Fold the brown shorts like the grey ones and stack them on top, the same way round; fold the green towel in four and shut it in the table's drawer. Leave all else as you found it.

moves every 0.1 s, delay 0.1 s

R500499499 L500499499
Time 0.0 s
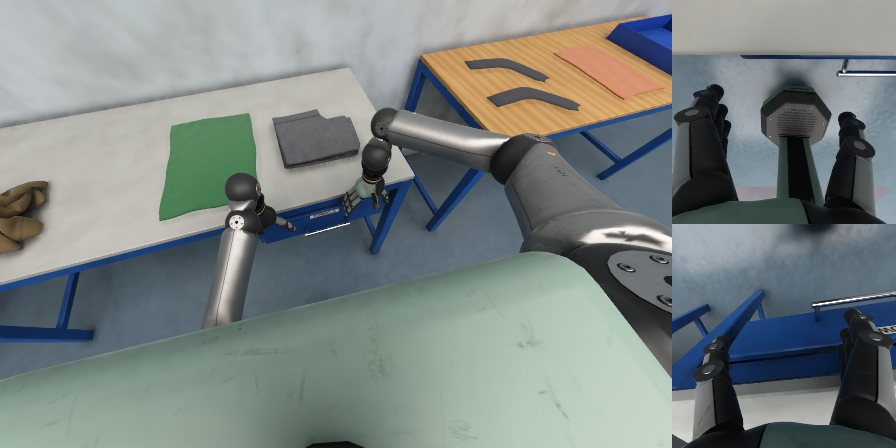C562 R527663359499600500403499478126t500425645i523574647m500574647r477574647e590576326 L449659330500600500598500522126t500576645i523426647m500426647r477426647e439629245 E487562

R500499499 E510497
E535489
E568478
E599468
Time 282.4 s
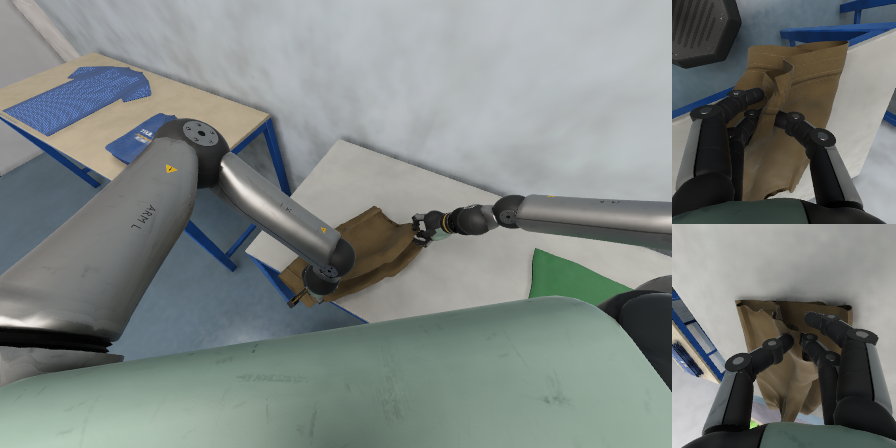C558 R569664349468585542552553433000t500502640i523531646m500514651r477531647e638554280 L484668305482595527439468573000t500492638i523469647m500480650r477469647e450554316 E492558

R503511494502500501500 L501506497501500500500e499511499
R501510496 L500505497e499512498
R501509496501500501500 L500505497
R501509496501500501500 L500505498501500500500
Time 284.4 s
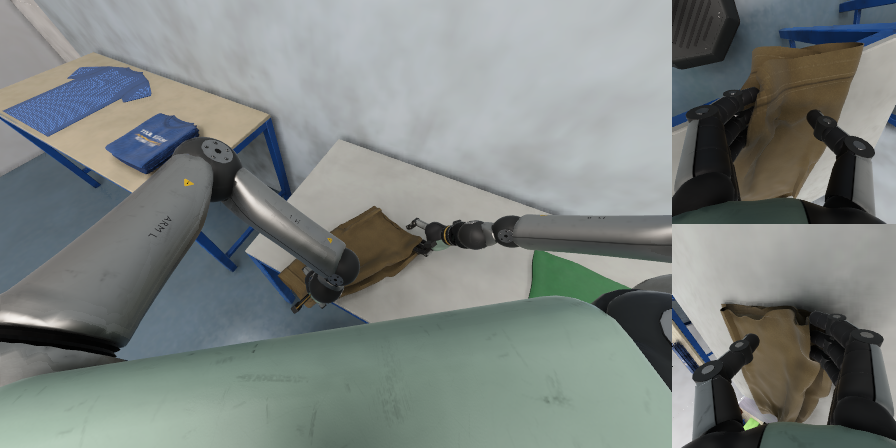C558 R571672347466583544550556434064t500459645i523540647m500540647r477540647e637557280 L485673304482594528439467572060t500539645i523462647m500462646r477462647e451560315 E492558

Lr500494500
hold
Li500499500
Ri500501500
hold
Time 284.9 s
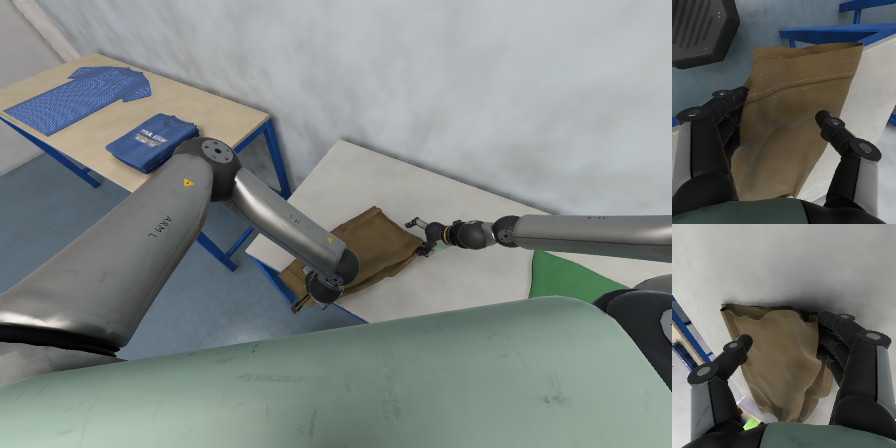C558 R572672347466583544550556434076t500453645i523546647m500546647r477546647e637557280 L485673304482594528439467572076t500547645i523454647m500454647r477454647e451560315 E492558

hold
R499498499
hold
R499498499
R499498499
R499498499
R499497498
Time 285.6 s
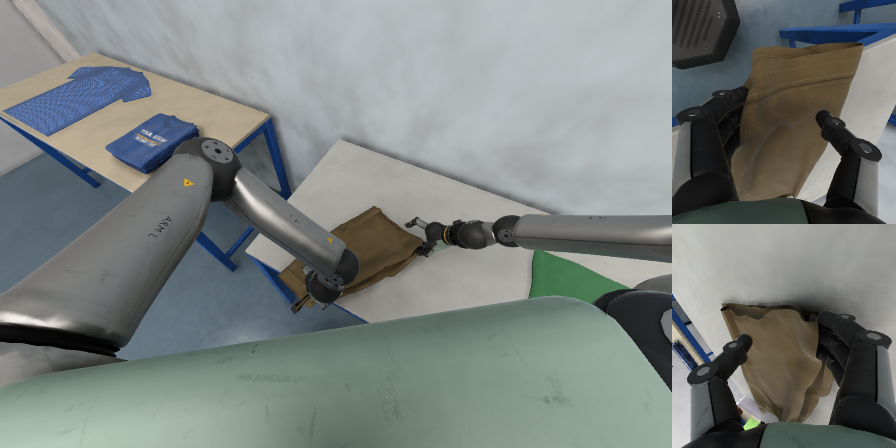C558 R571672347466583544550556434076t500453645i523546647m500546647r477546647e637557280 L485673304482594528439467572076t500547645i523454647m500454647r477454647e451560315 E492558

R501497497 L500499497499500500500
R502496495 L501497496498500499500
R504494491 L503495494497500498500
R506493489 L504493492497500498500
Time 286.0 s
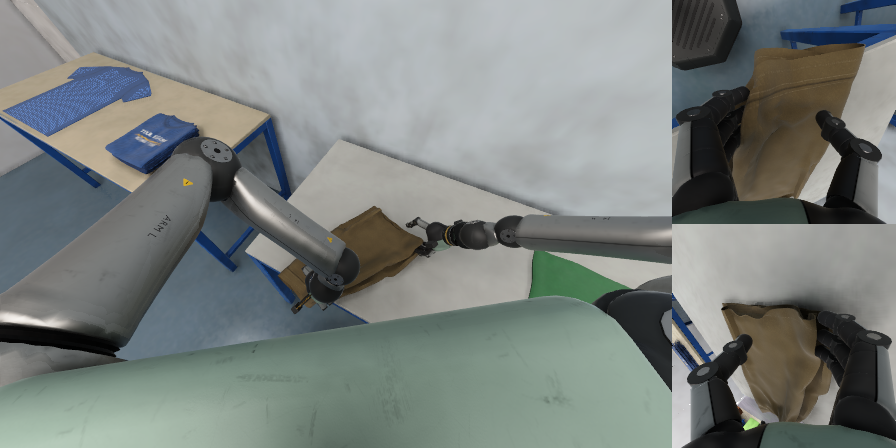C558 R572671346466583544550556434076t500453645i523546647m500546647r477546647e638556277 L485672303482595526439469573076t500547645i523454647m500454647r477454647e449559316 E492558

R507492487 L504492490498501498500
R507491486 L504491490498501498500
R507489487 L504490492497500499500
R506489488 L503488494497500498500
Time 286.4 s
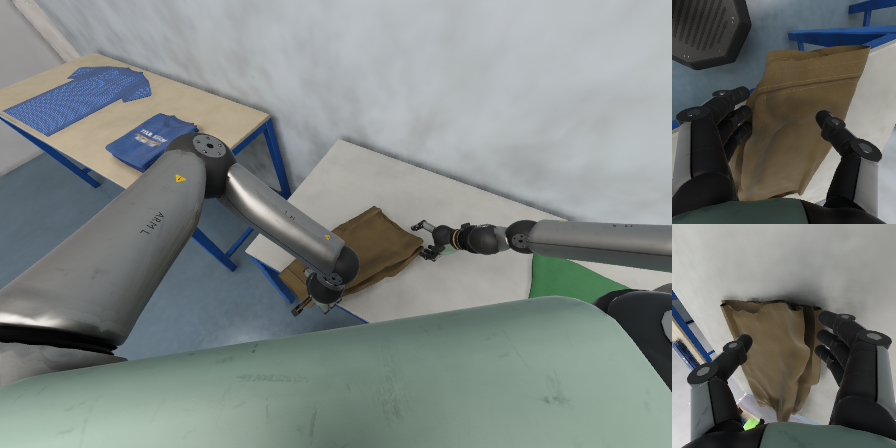C558 R576667340466583544550556434076t500453645i523546647m500546647r477546647e641553270 L488669300485596522439473574076t500547645i523454647m500454647r477454647e448557316 E492558

R504487490496501497500 L501486496496500497500
R503484492492501494500 L501483497494500496500
R502480494491501492500 L500479498493500495500
R502478494491502492500 L500477498493500495500
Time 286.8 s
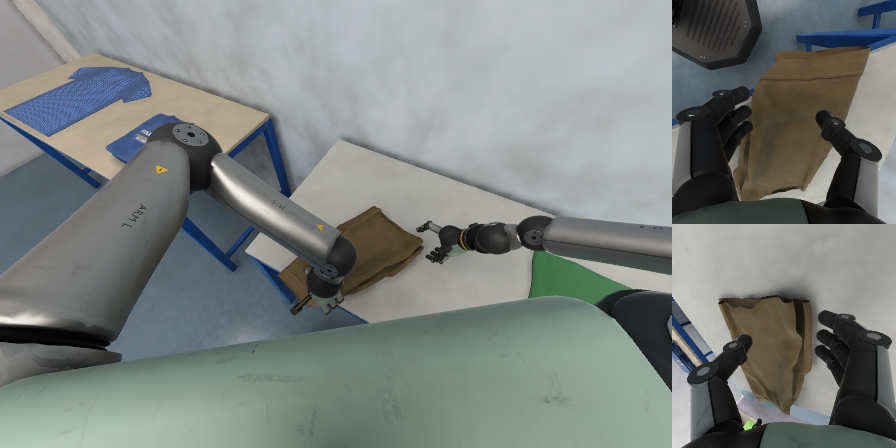C558 R578661336471588538553548430076t500453645i523546647m500546647r477546647e642551267 L489662298490598515438482576076t500547645i523454647m500454647r477454647e440552317 E492558

R503475494491502492500 L500473499493500495500
R503475494491501492500e498498506 L500473499493500496500e477480499
R502483496494501494500e497498512 L499483499496500497500e488486499
Re498498510 L499495499e496496500
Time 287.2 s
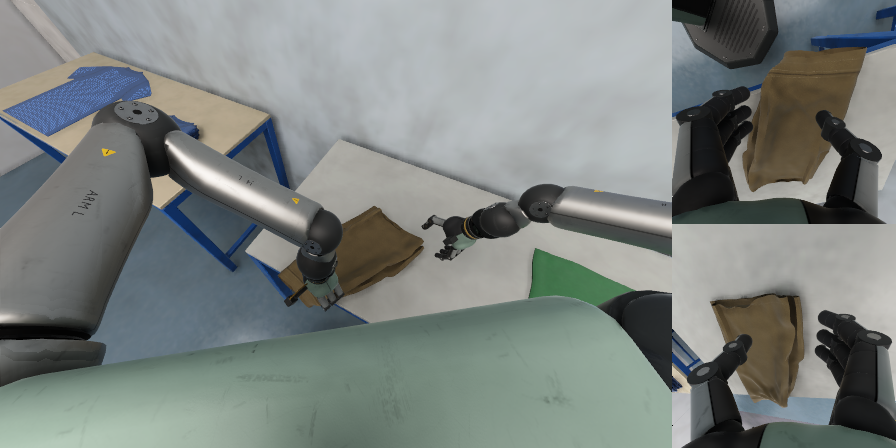C558 R580652334482594527556533424076t500453645i523546647m500546647r477546647e642549269 L489652298496600505437494577076t500547645i523454647m500454647r477454647e432545317 E492558

hold
hold
hold
L499499498
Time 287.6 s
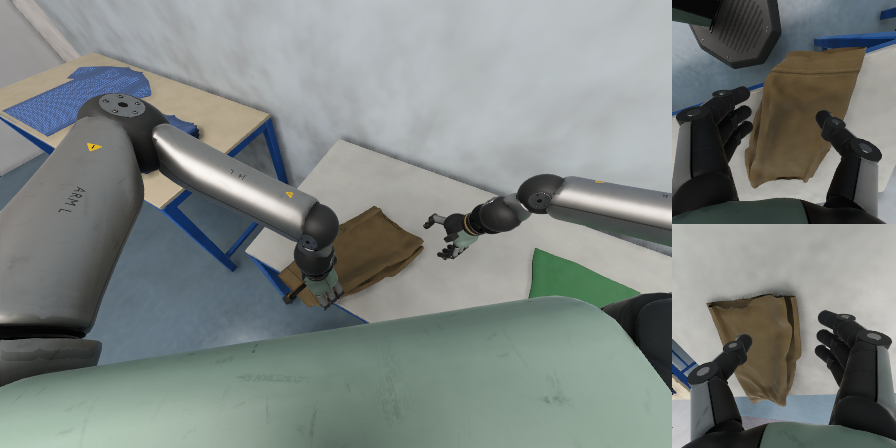C558 R580651334483595526556531423076t500453645i523546647m500546647r477546647e642549270 L489651298497600505437494577076t500547645i523454647m500454647r477454647e431544317 E492558

hold
B499506493
B497515482
L498499499500500500500 B495526470
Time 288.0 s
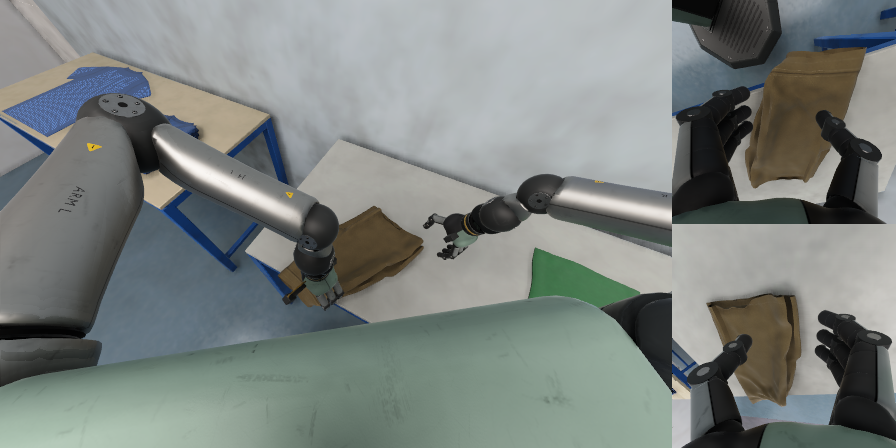C558 R579652334483595526556531423076t500453645i523546647m500546647r477546647e640549268 L489651297497600505437494577076t500547645i523454647m500454647r477454647e430544316 E492558

B494537458
B493546447
L497500498 B493554438
B493558433
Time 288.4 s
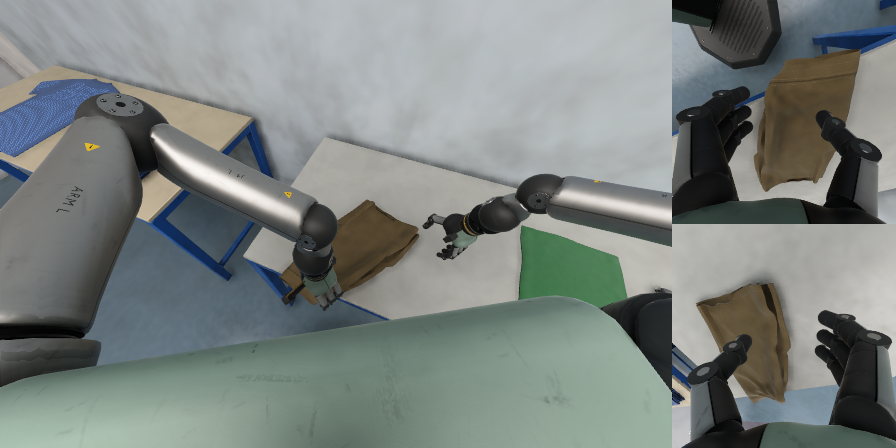C558 R579651334483595526556531423076t500453645i523546647m500546647r477546647e639549266 L488651298497600505437494577076t500547645i523454647m500454647r477454647e429544317 E492558

B492563427
B492564425
B492564425
B492562428
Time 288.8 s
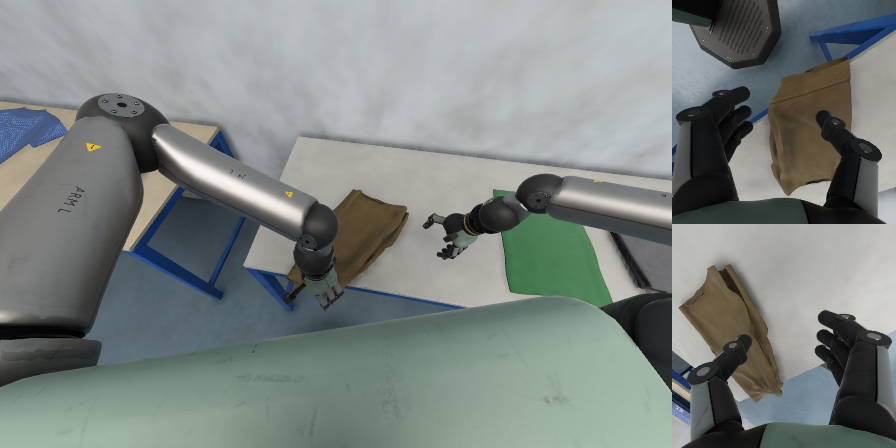C558 R580651334483595526556531423076t500453645i523546647m500546647r477546647e639549265 L489651298497600505437494577076t500547645i523454647m500454647r477454647e430545318 E492558

B492559432
B493553438
B494547445
B495537457
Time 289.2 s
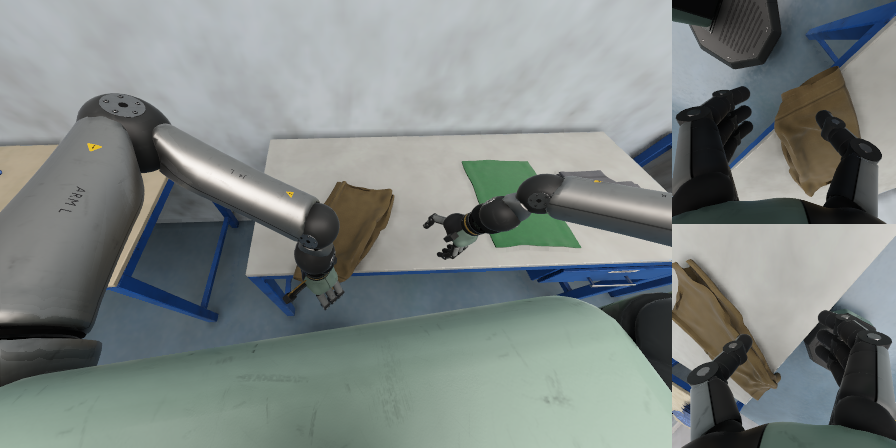C558 R580651335483595526556531423076t500453645i523546647m500546647r477546647e641549268 L489651298497600505437494577076t500547645i523454647m500454647r477454647e432545318 E492558

R500500500 B495528468
B497517480
B499507491
hold
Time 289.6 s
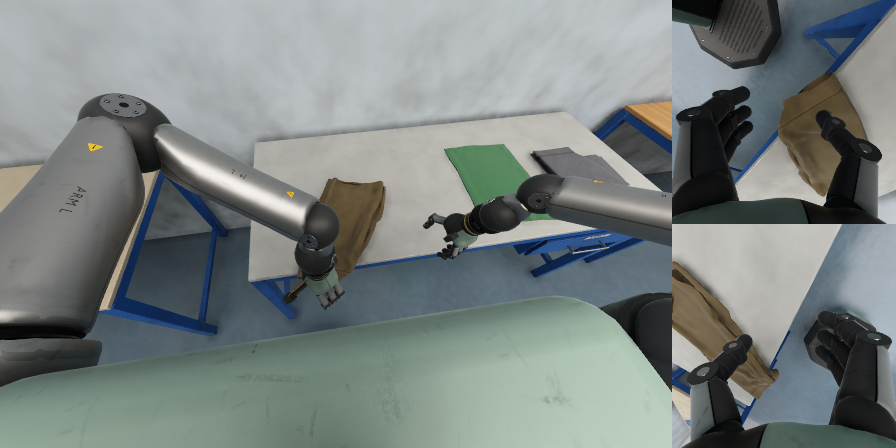C558 R580651334483595526556531423076t500453645i523546647m500546647r477546647e643549271 L490651298497600505437495577076t500547645i523454647m500454647r477454647e433545318 E492558

hold
hold
hold
hold
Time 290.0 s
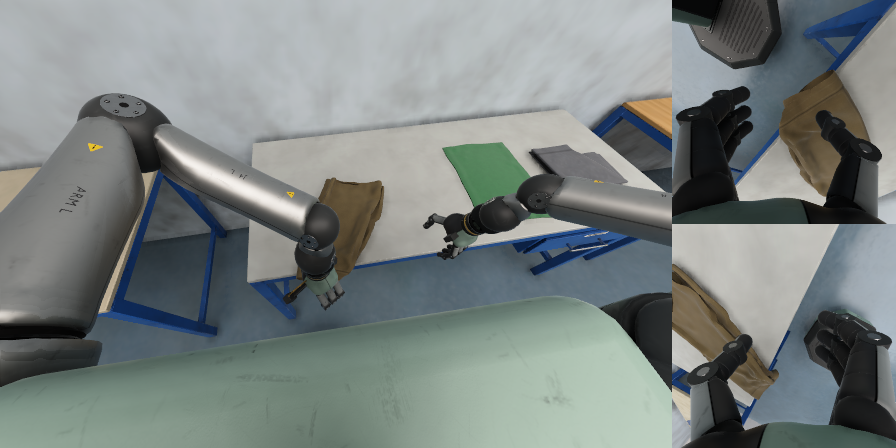C558 R580652334483595526556531423076t500453645i523546647m500546647r477546647e641549270 L489651298497600504437494577076t500547645i523454647m500454647r477454647e431545316 E492558

hold
hold
hold
hold
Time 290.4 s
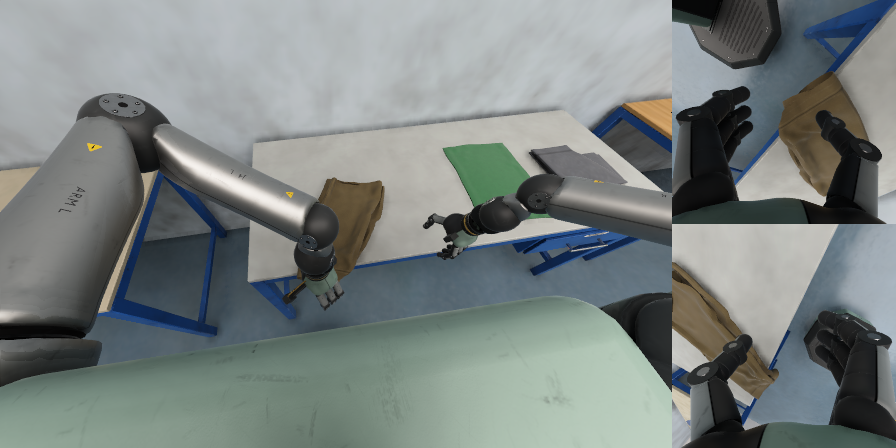C558 R580651334483595526556531423076t500453645i523546647m500546647r477546647e642549270 L489651298497600505437494577076t500547645i523454647m500454647r477454647e432545317 E492558

E502500
E513500
E529500
E535500
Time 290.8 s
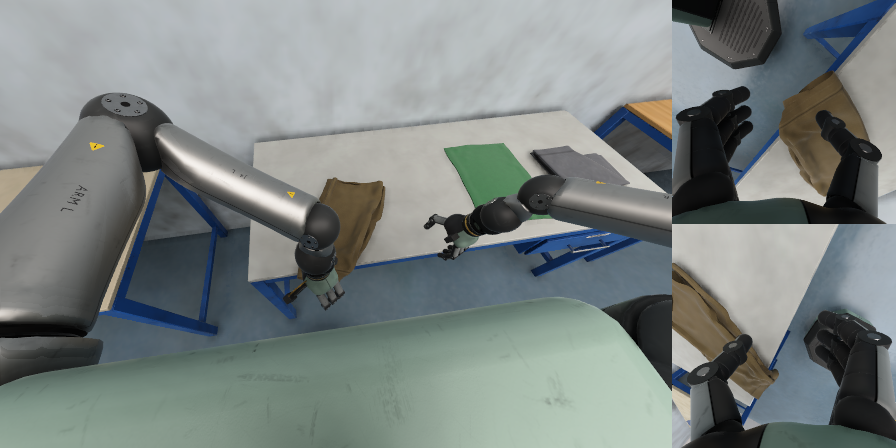C558 R582651332484595527553531421076t500453645i523546647m500546647r477546647e643549266 L491651298497600505439494579076t500547645i523454647m500454647r477454647e434545319 E494558

E527500
hold
hold
hold
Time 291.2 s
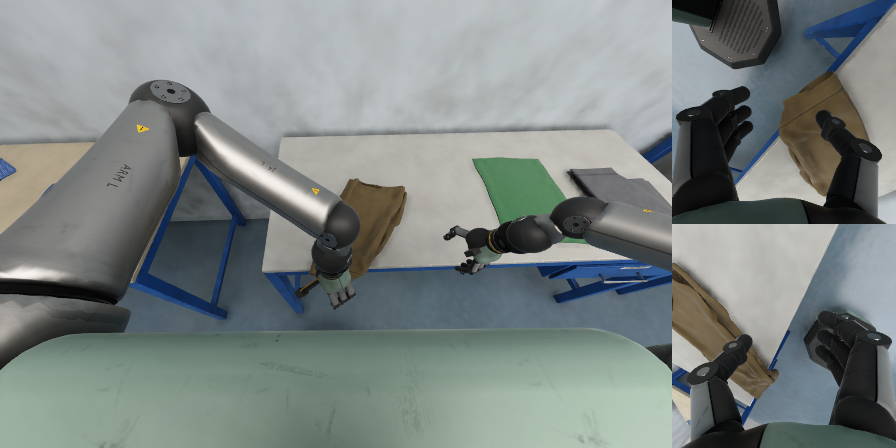C558 R593651322487595528544531416076t500453645i523546647m500546647r477546647e645549250 L498651299497600505448494585076t500547645i523454647m500454647r477454647e443545326 E500558

hold
hold
hold
R491499496500501502500t500497500i500502500m500502500r500503500 L496500499502502499500t500502500i500498500m500498500r500498500
R483499492499501504500t500494500i500506500m500506500r500506500 L493500499503504497500t500506500i500495500m500495500r500495500
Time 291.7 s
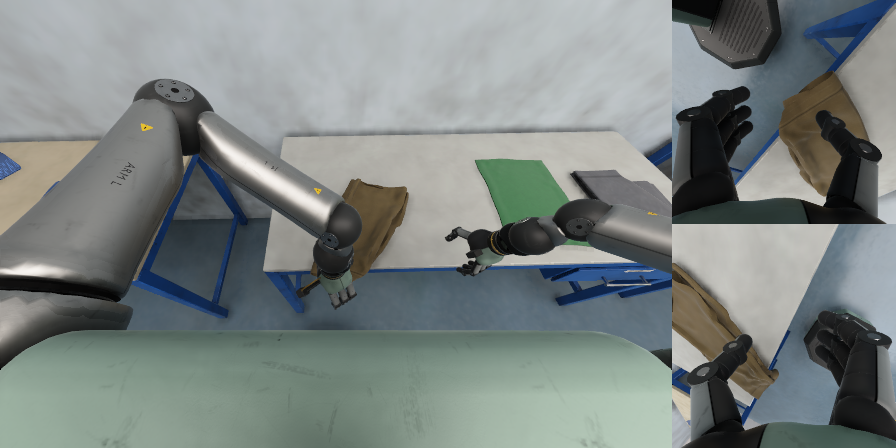C558 R592651321486595528543532416076t500452645i523546647m500547647r477546647e645549250 L498651299498600506449494586076t500548645i523454647m500454647r477454647e443545326 E500558

R477500489499501506500t500491500i500509500m500509500r500509500 L491501499504505496500t500509500i500491500m500492500r500491500
R475501488499502507500t500489500i500511500m500511500r500511500 L490502499505506496500t500511500i500489500m500489500r500489500
R473502487499502507500t500488500i500512500m500511500r500512500 L490502499505507496500t500510500i500491500m500491500r500491500
R472502487498502508500t500487500i500512500m500512500r500512500 L490502500506507495500
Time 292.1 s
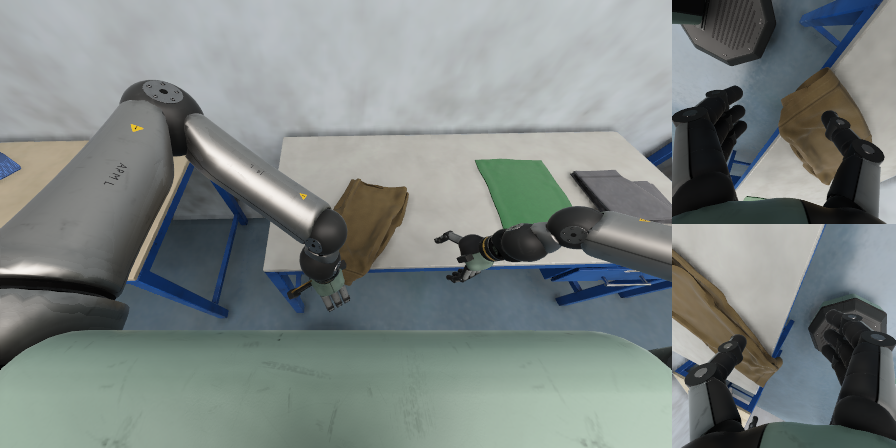C558 R581652317478594527538534414098t500442645i523558647m500558647r477558647e645550250 L494652299505599513457491590097t500558645i523443647m500443647r477443647e438545326 E500558

R471504487498502509500t500489500 L489503500506507495500
R468505486499502509500r500504499 L488503501506508494500
R467506485499503510500t500497500 L488504501507509494500t500501500
R467507485498503510500 L488505501507509494500
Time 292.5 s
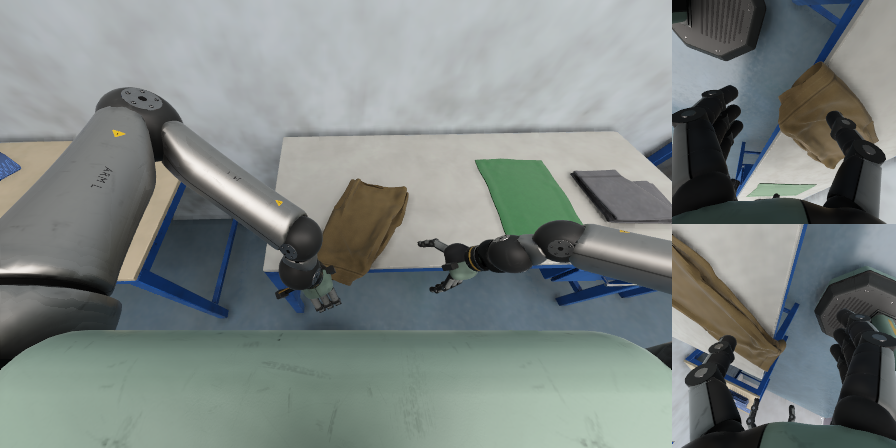C558 R568654311466590526530536412116t500432645i523566647m500566647r477565647e645552253 L490654300515597520467485593102t500561645i523441647m500441647r477441647e427548325 E500558

R466509486498503511500 L488506501507510493500
R467509487498503511500 L489506502508510493500e446521482
R468510487498503511500 L489506502508510493500e437527472
R469510488499503510500t500501500 L488506501508510493500e434525463
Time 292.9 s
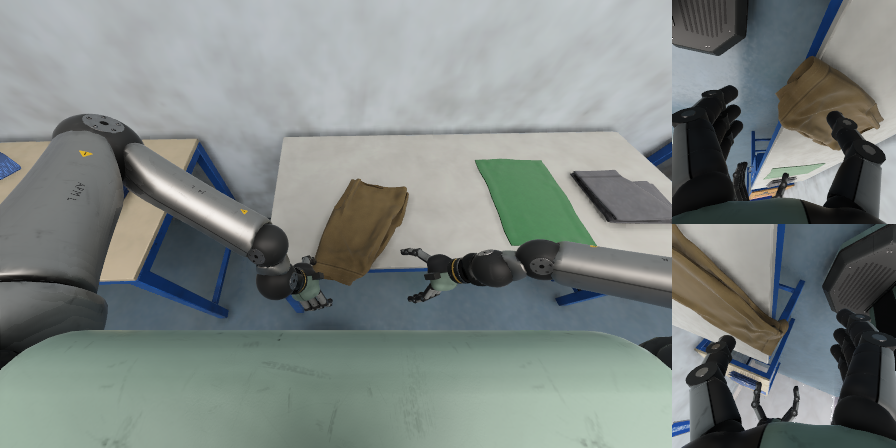C558 R553659306453585524519537409117t500432645i523566647m500566647r477566646e643556257 L486657301528592527480478595102t500561645i523441647m500441647r477441647e405557317 E500558

R471511490503504508500 L489506502510509493500e439521459
R473512490507505505500 L491506502511509494500e449521458
R474514489509505503500e492522514 L492507502512509495500
R475516490510506503500 L492508504512510495500e465522458
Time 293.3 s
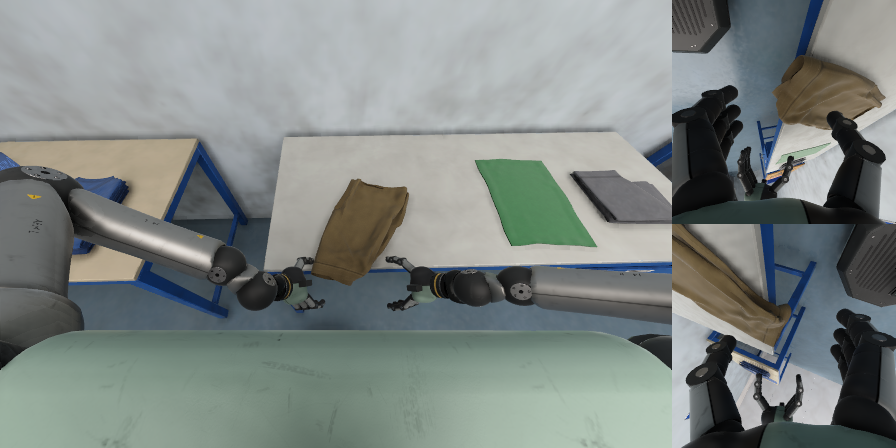C558 R541664302448578534510545411116t500433645i523566647m500566647r477566646e641564263 L482660302539585536490465593102t500561645i523441647m500441647r477441647e384566300 E500558

R476518491510506503500 L491508506512510494500e471521458
R477520491509506503500e483544503 L491509506513509494500e477520462
R479520492508506502500 L493508505512508495500e484517468
R481520492508506502500 L494508504511508495500e487513472
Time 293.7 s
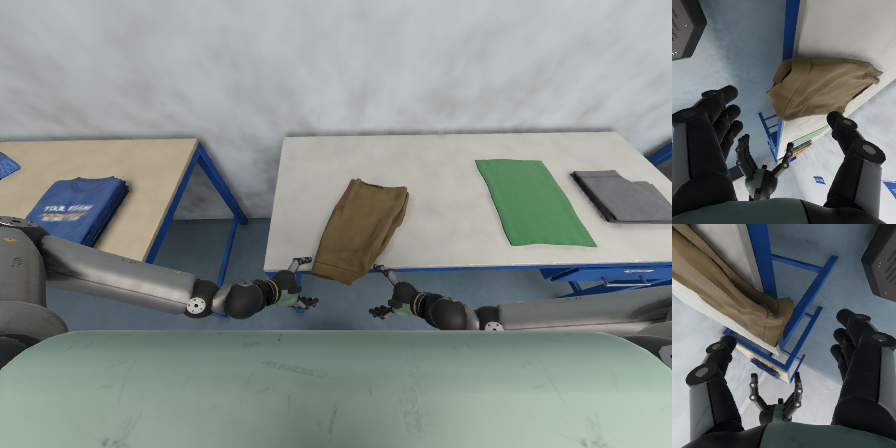C558 R531672299448571548500556417116t500433645i523566647m500566647r477566646e634581266 L479664305550575543500450587102t500561645i523441647m500441647r477441647e374574285 E500558

R483519495508505502500 L495508504510508495500e491510477
R485518495507505502500 L495508503509507496500e493509481
R487516496507504502500 L496507503508506497500e495508485
R488514496506504502500 L497507502507505497500e497506490
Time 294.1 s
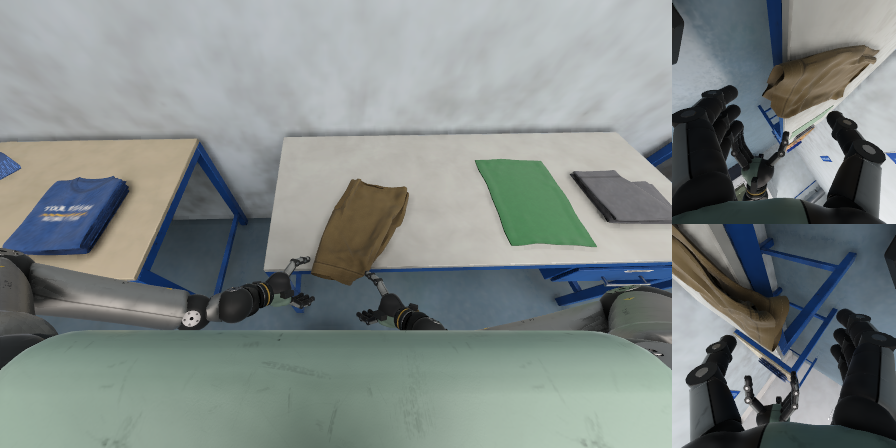C558 R525680297450563559492565424116t500433645i523566647m500566647r477566646e625596266 L477667307559566547506439579102t500561645i523441647m500441647r477441647e370578276 E500558

R492509497 L499504501504504497500e499504493
L500501500502502499500e500502497
R501500500501500500500
hold
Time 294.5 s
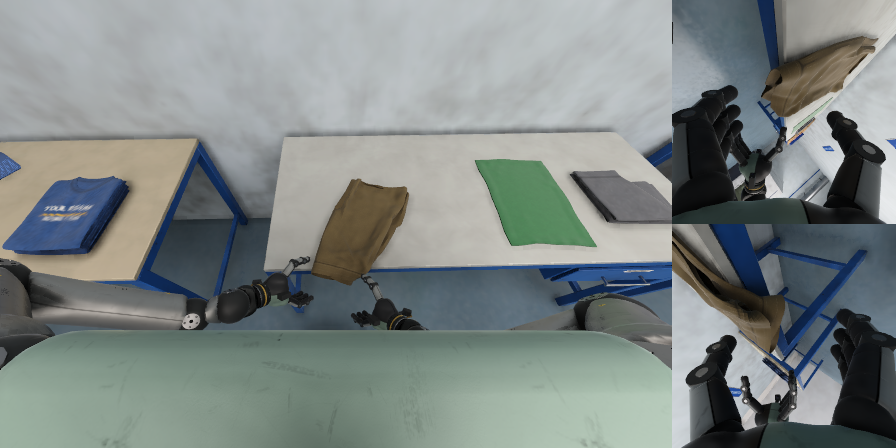C558 R523683297451561562490567426116t500433645i523566647m500566647r477566646e622600265 L477669307562563547507436576102t500561645i523441647m500441647r477441647e370579274 E500558

hold
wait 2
R501500499
R501501499 L501499499
hold
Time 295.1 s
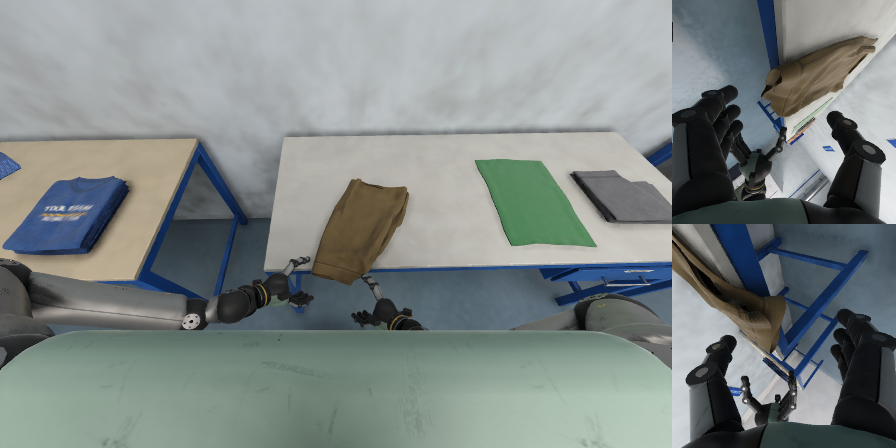C558 R523683297451561562490567427116t500433645i523566647m500566647r477566646e622600265 L477668307562563547507436576102t500561645i523441647m500441647r477441647e370579274 E500558

hold
Rt500497500i500496500m500496500r500497500
Rt500492499i500487502m500487502r500485502 L500500499
Rt500488496i500482503m500482503r500482503
Rt500488495i500482502m500482502r500482502
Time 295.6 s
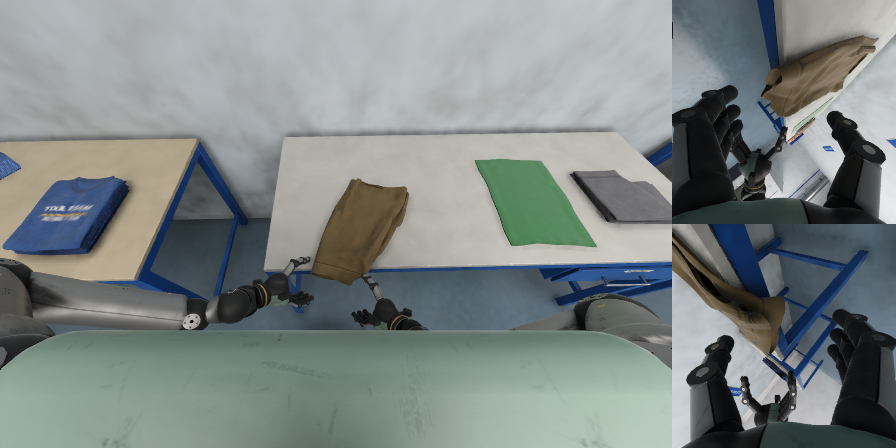C558 R523683297451561562490567427112t500426644i523556649m500556648r477555648e622601265 L477669307562563547507436576102t500561645i523441647m500441647r477441647e370579274 E500558

Rt500489495i500482501m500482501r500482501
Rt500492496i500482500m500482500r500482500
Ri500482499m500482499r500482499
Rt500496498i500486498m500484498r500486498
